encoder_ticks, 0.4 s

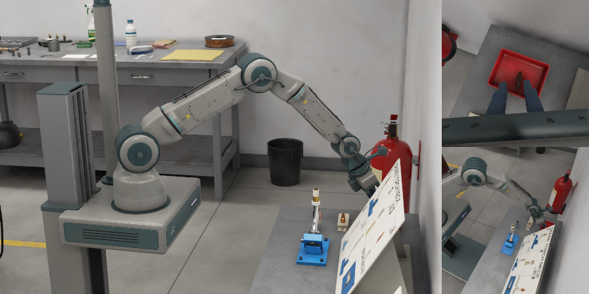R joints -27 56 0 81 0 14 0, 689 325 80, 42 22 -88, 46 -89 0, 26. Torso joints 577. Base. Camera 743 -1686 918, -24 92 -31, 97 25 -3
1738,2686,2049,2973,2044,2209,2051,26,577,0,0,2048

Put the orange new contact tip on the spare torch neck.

1713,2666,2039,2959,2059,2418,2032,26,577,0,0,2048
